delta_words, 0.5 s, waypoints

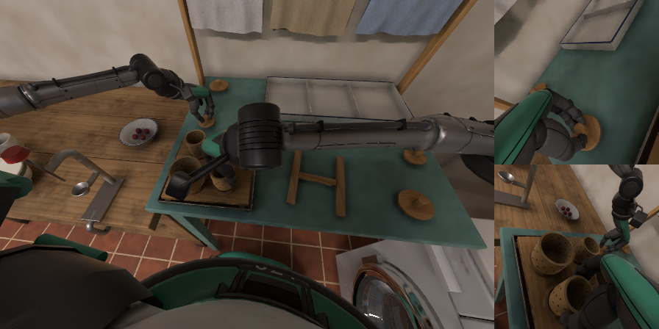R -65 347 211, 0 100 0, -61 0 79, 49, tips 15 12 125, 24 77 125, 6 76 125, -10 42 56, -22 42 51. L -152 404 464, 0 100 -1, -60 0 -80, 9, tips 15 -33 124, 24 -60 125, 7 -55 124, -10 -43 56, -22 -42 51. Base. Head 14 52. Camera 433, -2 83 55, 100 2 0

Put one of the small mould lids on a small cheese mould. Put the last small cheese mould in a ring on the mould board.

R down 2 away 2 cw 1 close 14t501514499i499492499m500494499r500500501l501499501 L down 1 tipaway 0 close 9t502487496i498509497m500501500r500500500l500500500 B500500500 E500500
